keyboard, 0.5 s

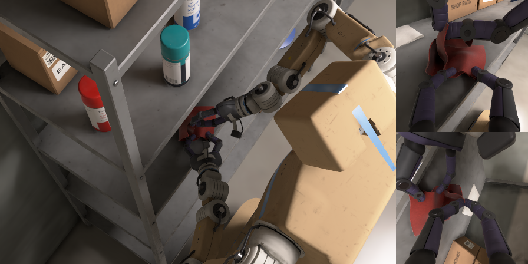R -2 1537 707, -83 56 -8, -55 -83 -6, 0, tips 0 -3 147, 0 8 149. L 7 1616 698, -16 44 88, 99 1 17, 29, tips 0 27 145, 0 -19 145. Camera 2578, 0 91 40, 100 0 0

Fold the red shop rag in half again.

R> d24 f14 w4 k1 j7 thumb 0 2 -1 index 0 -4 -3 L> x1 thumb 0 0 1 index 0 -1 1
